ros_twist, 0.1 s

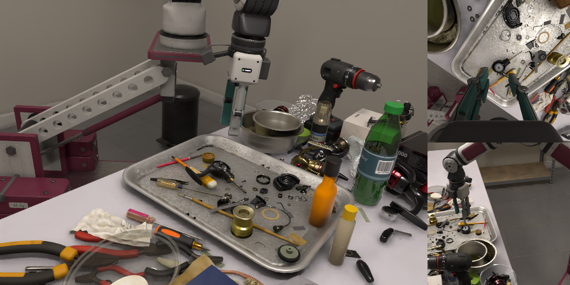R 411 -626 130, -7 -1 -100, 1 -100 1, 40. Camera 319 -1310 434, 7 89 -46, 100 -4 7

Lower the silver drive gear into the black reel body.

finished: true
